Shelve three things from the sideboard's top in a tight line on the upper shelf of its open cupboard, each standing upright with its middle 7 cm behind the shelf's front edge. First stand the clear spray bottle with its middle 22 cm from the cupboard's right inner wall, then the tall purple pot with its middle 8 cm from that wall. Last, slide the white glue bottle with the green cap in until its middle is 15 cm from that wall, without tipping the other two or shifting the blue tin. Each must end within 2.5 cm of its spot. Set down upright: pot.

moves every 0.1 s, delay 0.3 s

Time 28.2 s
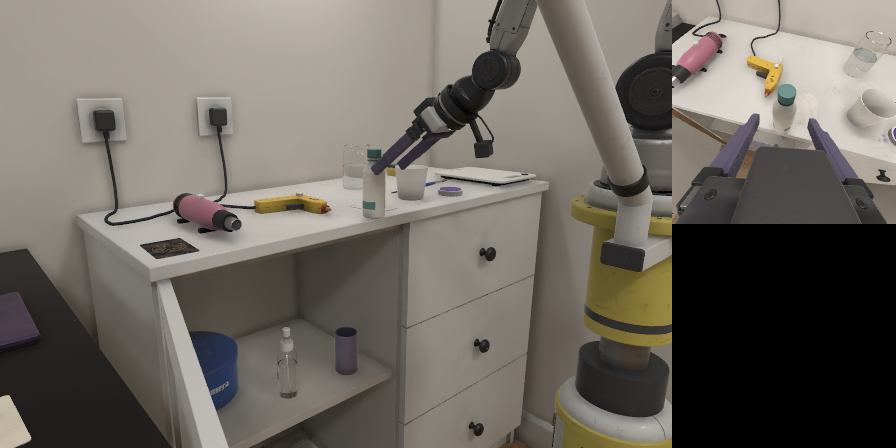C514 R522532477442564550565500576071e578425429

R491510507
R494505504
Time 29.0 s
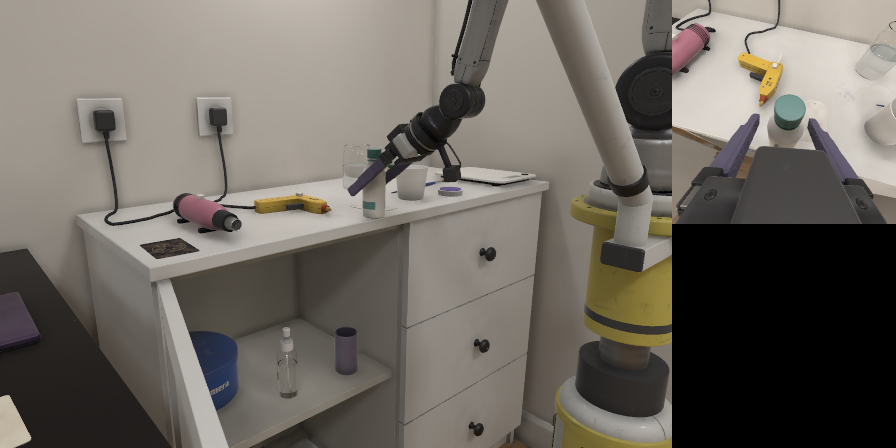C514 R514540484442564550565500576071e570431436

R500500500500500500460
R500500500500500500460
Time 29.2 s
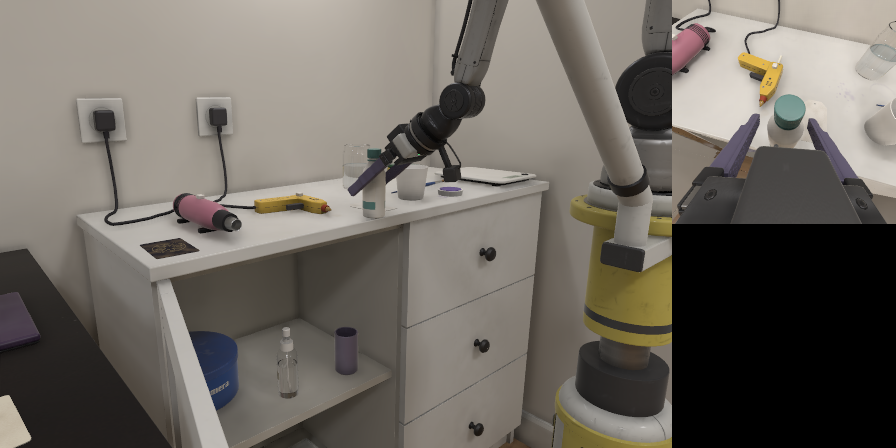C514 R514540484442564550565500576063e570431436

R500500500500500500490
R500499500500500500490
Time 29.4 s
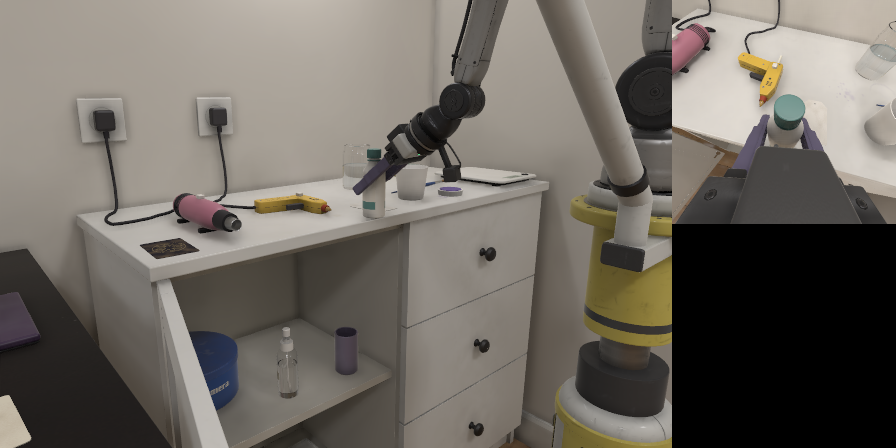C514 R514540484442564550565500576040e570432436

R501494500500500500490
R501485499
R503474495500499500500
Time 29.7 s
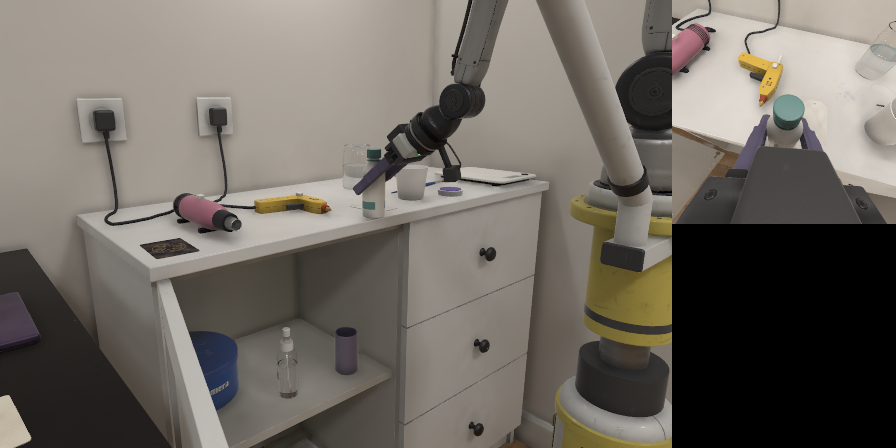C514 R514540484442564550565500576040e570431436

R506467488500498500500
R513471475500497500500
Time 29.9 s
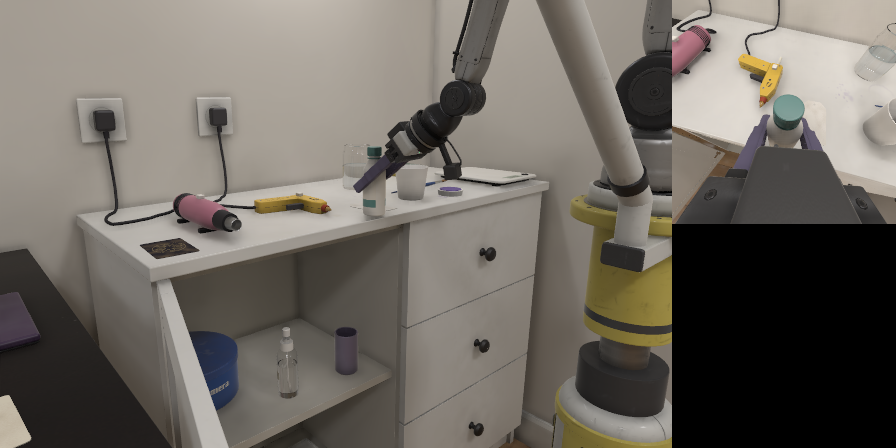C514 R514537484442564550565500576040e572429435

R518483465500496500500
R515510466500496500500
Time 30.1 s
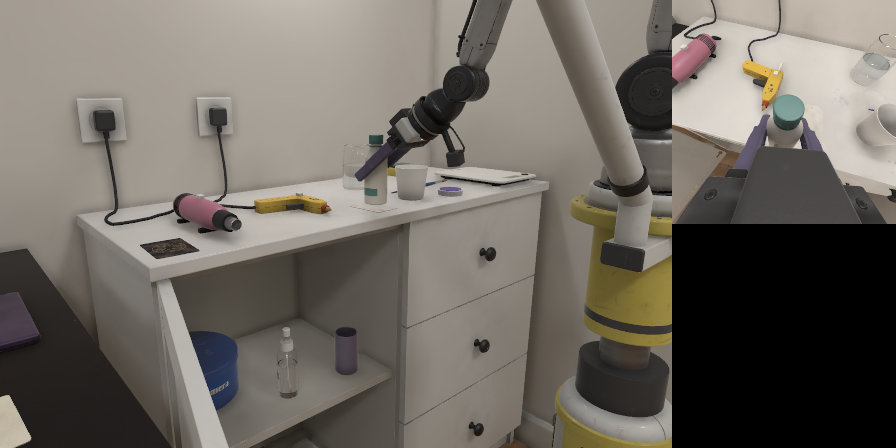C514 R516530481441564549564500577040e577424430

R509535473500497500500
R504548483e461530520
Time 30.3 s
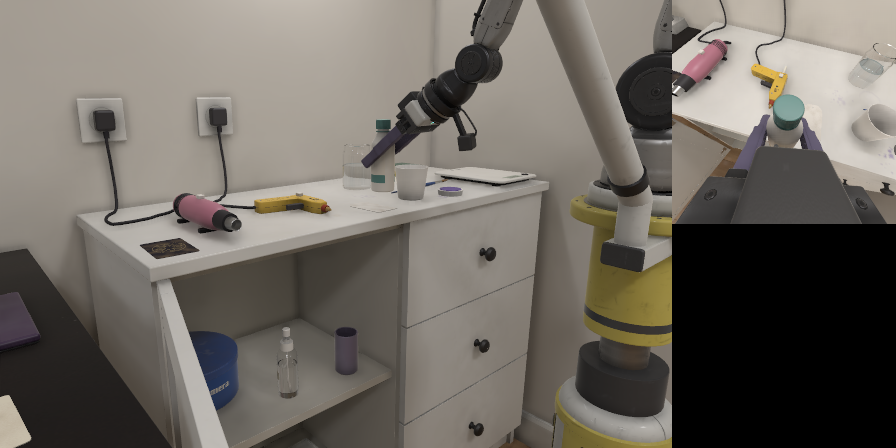C514 R518526475440564548562500578040e581422426

R500552492500501500500e455539523
R498554497
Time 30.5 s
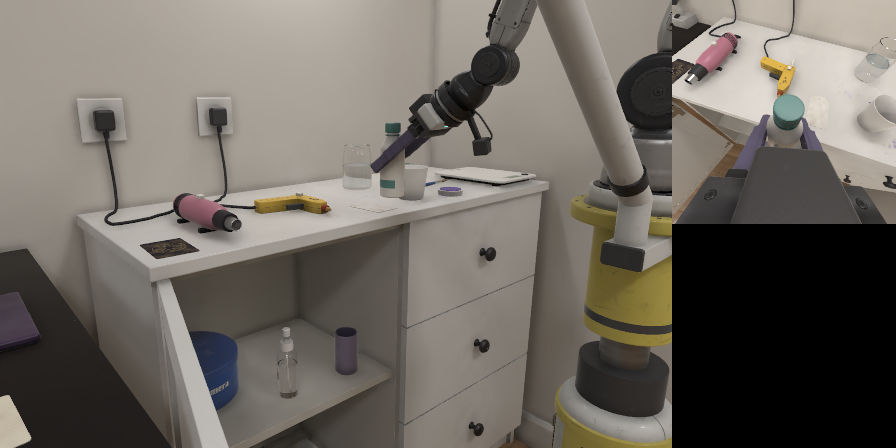C514 R521531468439564546560500580040e583421423

R497554498500502500500
R497554497
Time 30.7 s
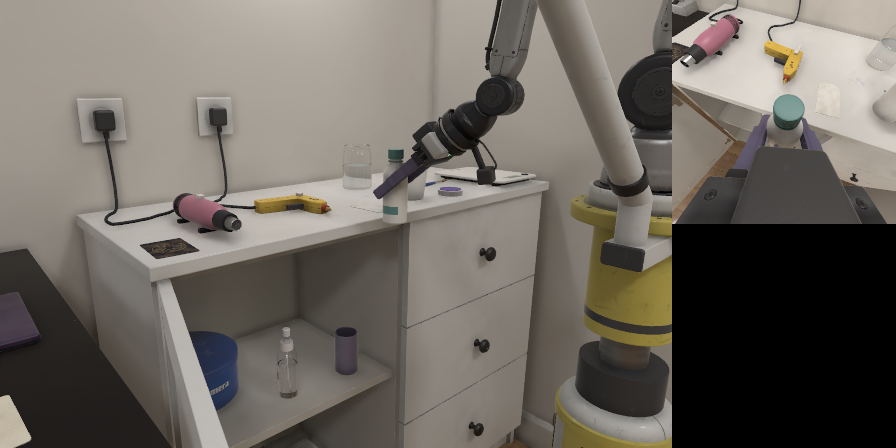C514 R522542465439564546560500580040e575428427

R498554497499502500500
R497554497499502500500
